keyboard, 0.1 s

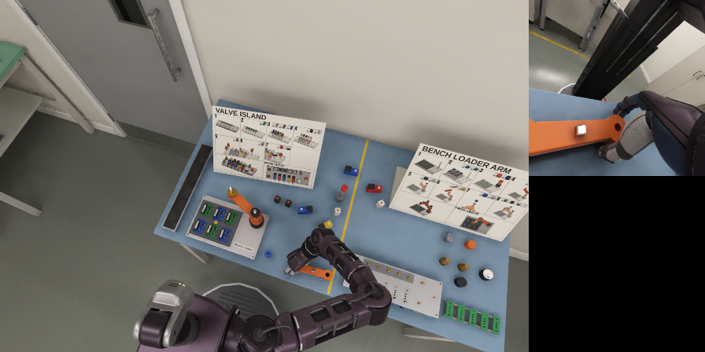R 81 1240 189, 0 100 0, -83 0 -56, 56, tips 13 5 104, 20 73 105, 5 74 105, -8 34 56, -18 33 50. Base. Camera 2076, -3 91 41, 100 3 0

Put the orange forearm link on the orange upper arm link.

> x10
